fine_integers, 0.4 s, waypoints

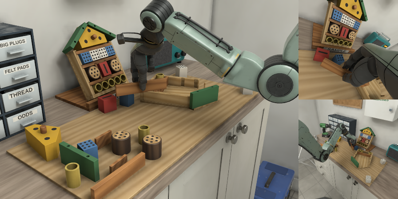R 640 108 113, -1 -1 -100, 82 -57 0, 6, tips 19 43 149, 32 67 151, 9 69 150, -13 51 67. Base. Camera 4 805 469, 60 -69 -40, -76 -65 0
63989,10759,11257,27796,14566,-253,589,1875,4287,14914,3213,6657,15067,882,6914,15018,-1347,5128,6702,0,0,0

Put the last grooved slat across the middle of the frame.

63666,3252,11150,23781,20281,-313,0,2343,7018,13901,2816,5153,14479,747,5696,14432,-1345,5132,6691,-2,0,1
